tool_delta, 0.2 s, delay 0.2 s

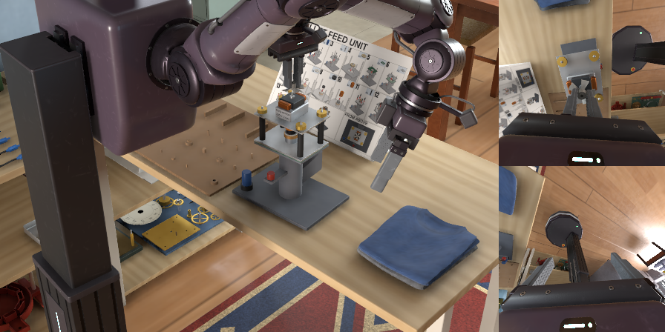R 208 705 1057, -39 92 -9, -15 -16 -98, 110. L 90 816 1602, 0 100 0, -83 0 -55, 16. Base. Camera 1914, -1 55 84, 100 1 0

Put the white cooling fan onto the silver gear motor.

R500500500 L500500508500501501491 B500500500
